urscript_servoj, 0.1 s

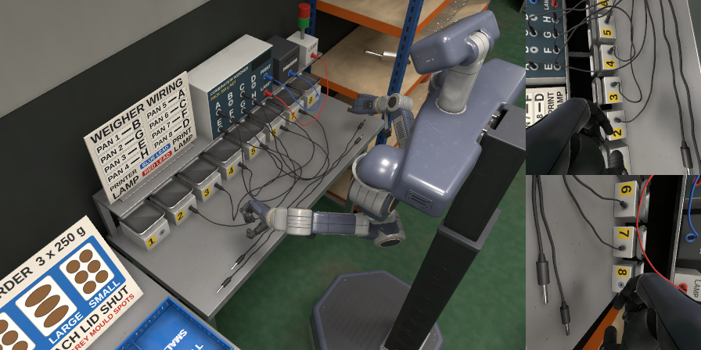R joints 92 -13 -48 117 19 -60 -96, 415 -413 92, 31 -65 -69, 89 46 -3, 13, tips 17 27 106, 17 67 108, 6 43 74, -10 40 66, -21 39 60. L joints 88 -22 -44 128 28 -76 -110, 403 316 128, 50 49 -71, -70 71 0, 13, tips 18 -28 107, 18 -67 108, 6 -44 74, -10 -41 66, -21 -39 59. Torso joints 589. Base. Camera -145 917 1236, 42 -53 -74, -79 -62 -1
servoj([1.5992, -0.2243, -0.8330, 2.0353, 0.3287, -1.0444, -1.6696]) # right
rq_move(220) # right
set_thumb([0.017, 0.027, 0.106]) # right
set_index([0.017, 0.067, 0.108]) # right
set_middle([0.006, 0.043, 0.074]) # right
set_ring([-0.010, 0.040, 0.066]) # right
set_little([-0.021, 0.039, 0.060]) # right
servoj([1.5280, -0.3805, -0.7692, 2.2403, 0.4802, -1.3222, -1.9126]) # left
rq_move(222) # left
set_thumb([0.018, -0.028, 0.107]) # left
set_index([0.018, -0.067, 0.108]) # left
set_middle([0.006, -0.044, 0.074]) # left
set_ring([-0.010, -0.041, 0.066]) # left
set_little([-0.021, -0.039, 0.059]) # left
set_torso([0.589])
set_base([0.000, 0.000, 0.0000])

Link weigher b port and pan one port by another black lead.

servoj([1.5453, -0.2575, -0.7922, 1.9973, 0.2302, -0.9278, -1.5545]) # right
set_little([-0.021, 0.039, 0.059]) # right
servoj([1.5434, -0.4459, -0.6745, 2.1417, 0.5164, -1.1963, -2.0334]) # left
set_ring([-0.010, -0.041, 0.065]) # left
set_base([0.000, 0.000, 0.0001])
